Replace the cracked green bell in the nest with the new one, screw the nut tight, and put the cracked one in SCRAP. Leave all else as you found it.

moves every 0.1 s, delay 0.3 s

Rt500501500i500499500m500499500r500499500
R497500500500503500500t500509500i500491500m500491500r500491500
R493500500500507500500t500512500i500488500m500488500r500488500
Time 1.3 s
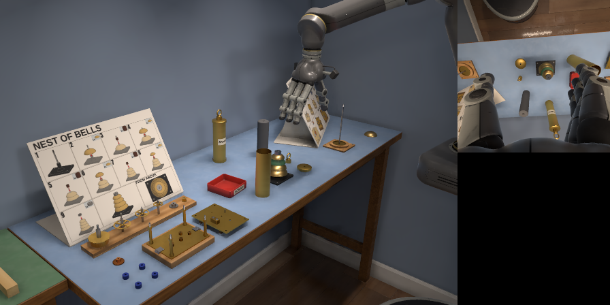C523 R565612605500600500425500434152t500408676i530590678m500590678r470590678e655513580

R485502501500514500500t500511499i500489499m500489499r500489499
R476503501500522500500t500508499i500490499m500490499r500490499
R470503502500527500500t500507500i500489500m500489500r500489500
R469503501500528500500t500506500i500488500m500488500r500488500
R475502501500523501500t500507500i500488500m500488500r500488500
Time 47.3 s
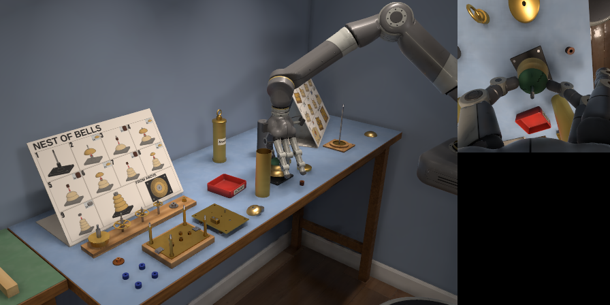C523 R542660606500600500539500408048t500461666i530617664m500532662r470618663e627540605

Ri500492505r500494504
R500499500i500492505r500497501
R500495500i500492504r500497502
R500489500t500502499i500496502r500498501
R500478500
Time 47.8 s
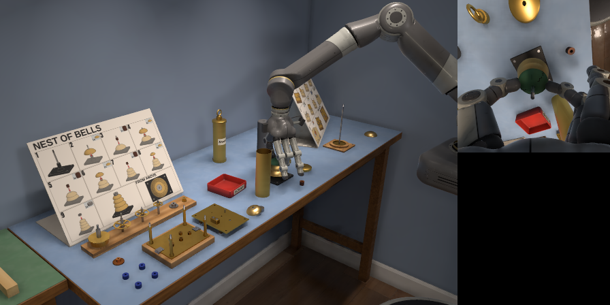C523 R541660606500600500539500408044t500464658i530603673m500532660r470605672e627541605

R501470500t500502500i500503498m500495498r500502499
R501471500
R500478500
R500489501t500503499i500502499r500503498
R500497500
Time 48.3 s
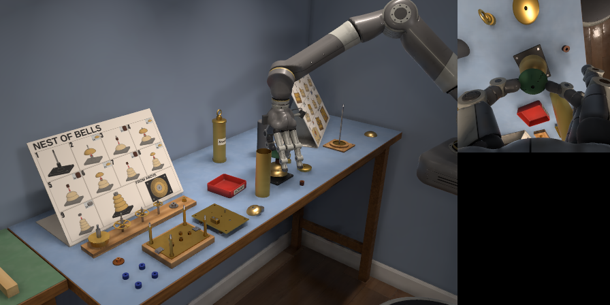C523 R542649606499600500539500408044t500463659i530600674m500531660r470605672e631536603

hold
R500500500
R500498500
R499490500500501500500
R497479499500503500500
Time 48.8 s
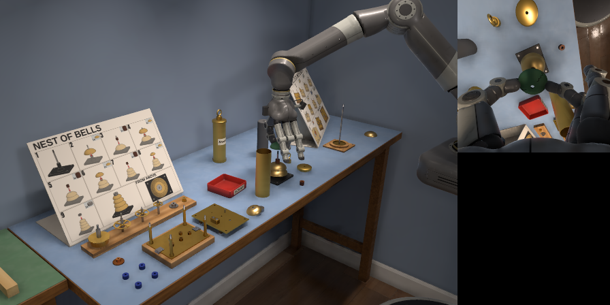C523 R541645606500600500539500408044t500463659i530603672m500531660r470609670e631535603

R495466497500507500500
R491458495500511499500
R484466492500518499500
R477481489500525500500
R475493488499528500500
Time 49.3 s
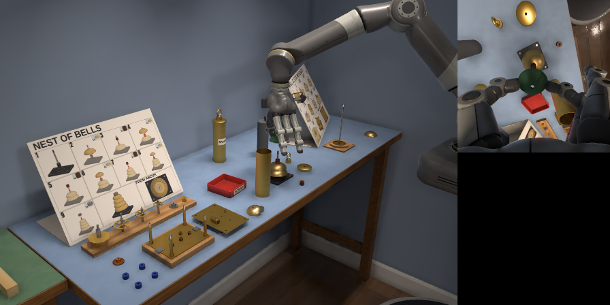C523 R540633605500600500532500405044t500463659i530603672m500531660r470609670e633531599

R475499488499529500500
R475501488499529500500
R475502487499528500500
R475506487500528501500
R475512488500529501500
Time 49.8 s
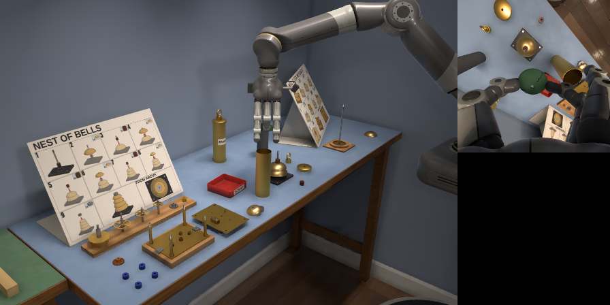C523 R527626599500600498482499402044t500463659i530603672m500531660r470609670e622538593

R474520488499530501500
R474527488499530501500
R474534487500529501500
R474539487500529502500
R475542488500528502500
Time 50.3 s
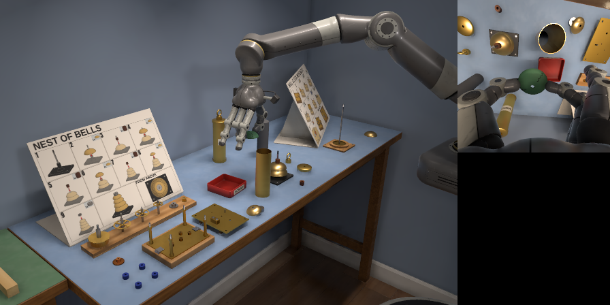C523 R513633592499600497431497428044t500463659i530603672m500531660r470609670e609550586

R477541489500527502500
R481532491500521502500
R487521494500514502500
R494510498500507501500
hold
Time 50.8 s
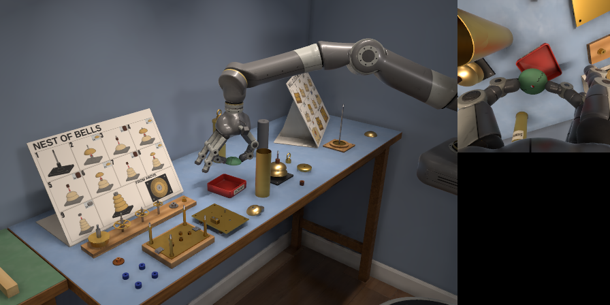C523 R499654585497600499404497474044t500463659i530603672m500531660r470609670e598568579

hold
R500500500500499501500
hold
hold
R500506501
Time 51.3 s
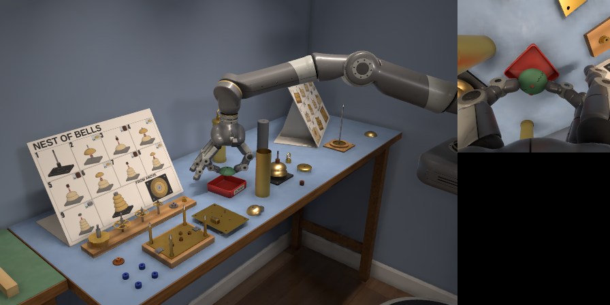C523 R496658584496600499402496483044t500463659i530603672m500531660r470609670e596571579

R500513501
R499517501
R499517501500501501500
R500514500
R500509500t500502499i500501500
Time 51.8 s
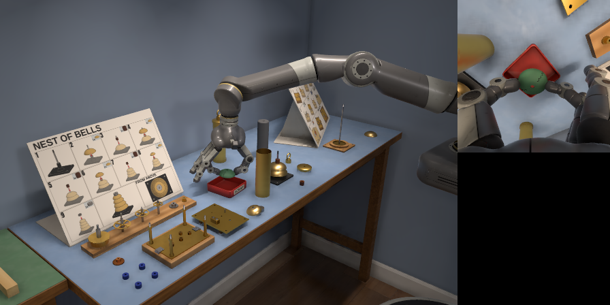C523 R496663584495600499402495483044t500463659i530603672m500531660r470609670e596573579

R500505500t500501500i500501500m500499500
Rt500499501i500499500m500501500
Rt500498504i500499500m500502500
Rt500497505m500503501
Rt500495508m500504504
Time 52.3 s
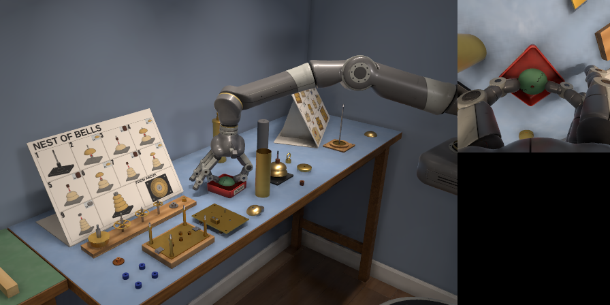C523 R496668584495600499402495483045t500463659i530604672m500531660r470609670e595575579

Ri500511494m500508509r500508494
Rt500497503i500514491m500506508r500511492
Rt500496502i500516489r500511491
Rt500496501i500512491m500501502r500508493
Rt500500499i500508493r500505496
